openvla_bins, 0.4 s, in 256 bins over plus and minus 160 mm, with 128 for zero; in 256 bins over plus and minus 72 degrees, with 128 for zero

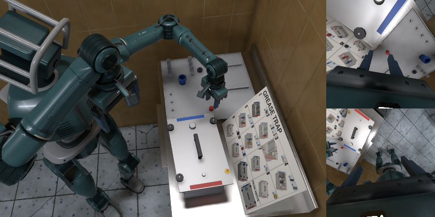R -109 7 709, 7 56 83, -59 69 -41, 110. L 209 -29 1161, 6 56 82, -54 -68 50, 43. Base. Camera 1144, -7 -56 -83

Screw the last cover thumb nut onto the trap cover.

128 128 128 128 128 128 255 130 107 157 126 112 104 99 128 128 128
